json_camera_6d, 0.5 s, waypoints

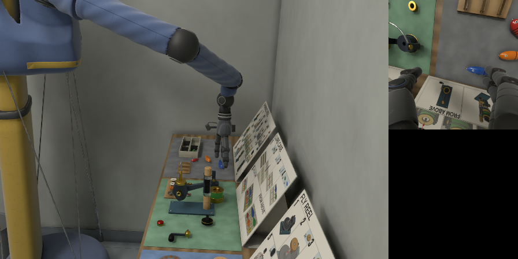R 128 129 1964, -3 98 18, -9 -19 98, 144, tips 0 -84 177, 15 82 179, -15 82 179. Camera 811, 3 -95 -32
{"arm": {"position": [0.128, 0.129, 1.964], "rotation": [-0.996, -0.018, -0.092, -0.087, -0.186, 0.979], "gripper": 0.144, "thumb": [0.000, -0.084, 0.177], "index": [0.015, 0.082, 0.179], "middle": [-0.015, 0.082, 0.179]}}

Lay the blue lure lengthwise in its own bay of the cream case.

{"arm": {"position": [0.128, 0.129, 2.008], "rotation": [-0.741, 0.149, -0.655, -0.670, -0.218, 0.709], "gripper": 0.110, "thumb": [0.000, -0.070, 0.177], "index": [0.015, 0.061, 0.178], "middle": [-0.015, 0.060, 0.178]}}
